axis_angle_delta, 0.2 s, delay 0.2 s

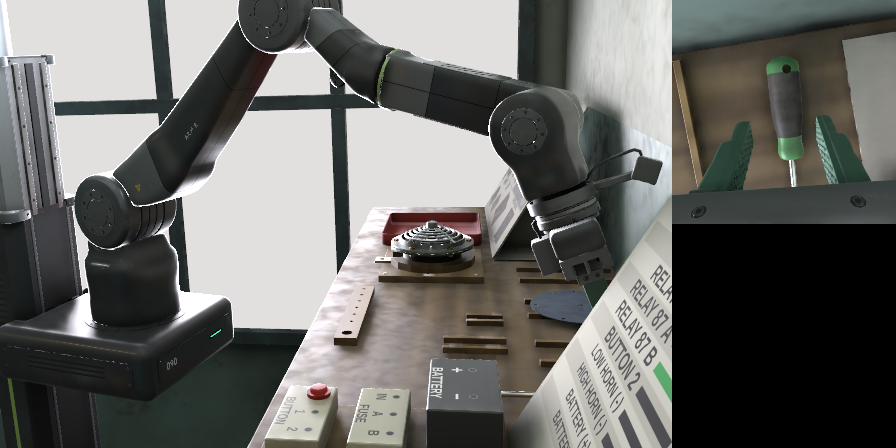R 800 -176 84, 38 -4 -92, 13 -99 10, 48. Base. Camera 819 -951 378, -37 90 -23, 93 38 -4

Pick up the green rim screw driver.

position: 0.0 -0.1 -0.7
base: 0.0 0.0 0.0
